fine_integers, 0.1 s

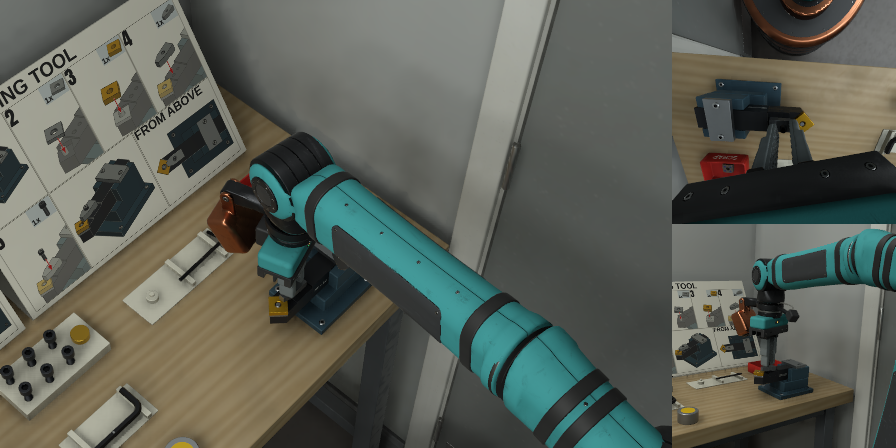R 463 -139 98, 0 0 -100, -12 99 0, 16. Camera 47 561 1351, 27 -52 -81, -86 -51 5
46316,-13853,9848,1934,-31313,22,1632

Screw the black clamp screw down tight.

46300,-13897,9845,10495,-29605,-55,1632
